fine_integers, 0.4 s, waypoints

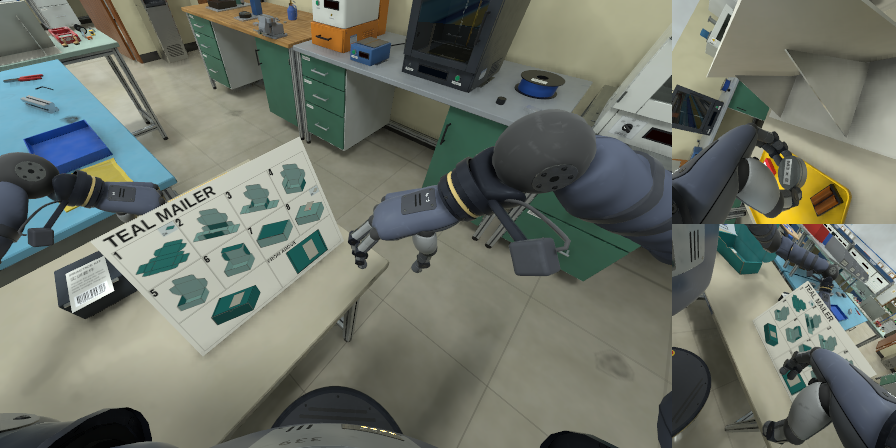R 331 -71 253, 0 0 -100, 14 99 0, 66, tips 15 6 125, 23 87 125, 7 87 125, -10 40 66, -21 39 59. L 484 418 131, 25 7 -97, -26 97 0, 36, tips 16 -18 124, 24 -70 125, 7 -68 125, -10 -43 56, -22 -42 51. Base. Head 2 50. Camera 127 2 586, 64 3 -77, 4 -100 0
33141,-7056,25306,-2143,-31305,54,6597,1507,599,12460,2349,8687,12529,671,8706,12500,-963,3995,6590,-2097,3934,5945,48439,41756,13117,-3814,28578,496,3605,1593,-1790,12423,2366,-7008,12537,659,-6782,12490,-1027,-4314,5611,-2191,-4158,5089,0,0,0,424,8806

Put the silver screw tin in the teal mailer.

33125,-6887,25309,-2143,-31306,75,6598,1508,602,12418,2379,8737,12559,668,8724,12503,-965,3999,6566,-2160,3934,5964,48295,41970,13184,-3820,28569,475,2144,1814,-4189,11838,2174,-5598,12146,620,-5709,12097,-1062,-4265,5569,-2124,-4076,5148,-1,0,1478,433,8807
